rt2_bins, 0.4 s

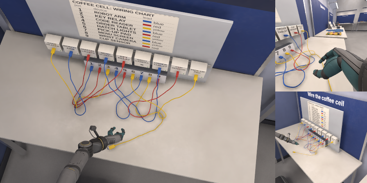R 482 -126 143, 74 -1 -67, -1 -100 0, 15, tips 12 20 104, 13 59 105, 5 36 62. Base. Camera 69 -300 1755, 36 7 -93, 19 -98 0

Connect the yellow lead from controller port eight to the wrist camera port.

0 125 124 121 127 126 185 208 128 128 128 128 128 128 128 128 128 128 128 128
